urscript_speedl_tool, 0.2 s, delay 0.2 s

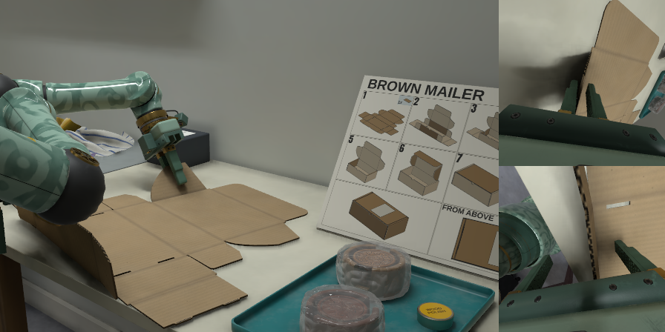R -361 400 935, -1 100 -1, 74 2 67, 109. L -152 387 1205, 40 84 -35, 53 -53 -66, 16. Base. Camera 1196, 0 28 96, 100 0 0

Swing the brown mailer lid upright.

speedl(in_tool([0.000, 0.000, 0.000, 0.00, 0.00, 0.00]), a=5) # right
rq_move(0) # right
speedl(in_tool([0.000, 0.000, 0.000, 0.00, 0.00, 0.00]), a=5) # left
rq_move(254) # left
set_base([0.000, 0.000, 0.00])
